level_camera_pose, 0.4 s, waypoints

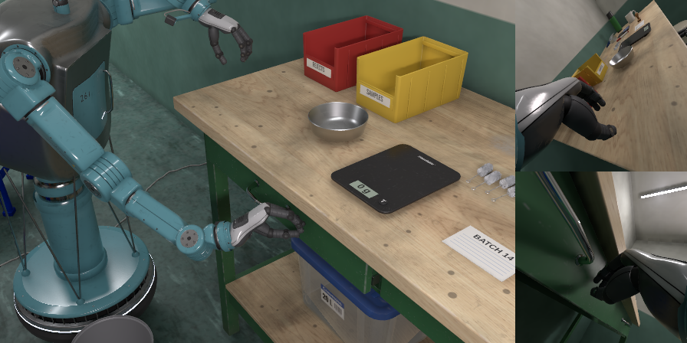R 53 805 1002, 93 38 -3, 38 -93 -2, 8, tips 15 36 124, 21 61 127, 4 57 125. L -87 602 1483, 23 97 -9, -91 25 33, 44, tips 15 -17 125, 21 -76 125, 4 -77 125. Camera 846, -2 55 84, 100 4 0
R513701500593538497538407498008t500500500i500500500m500500500 L478651621523597491409525533044t500500500i500500500m500500500

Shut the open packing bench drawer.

R515701502593538497538407498007i500498499 Li500500501
